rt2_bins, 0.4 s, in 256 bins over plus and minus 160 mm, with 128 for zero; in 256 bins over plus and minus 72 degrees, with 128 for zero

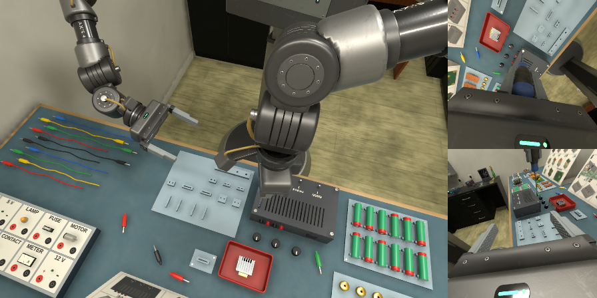R 513 -85 167, -11 96 -25, 99 12 0, 110. L 555 161 239, 0 0 -100, -88 -48 0, 29. Base. Camera 777 200 719, -45 -28 -85, -50 86 -2

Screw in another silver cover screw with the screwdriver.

0 128 128 128 128 128 128 1 126 138 128 128 128 156 255 128 128 128
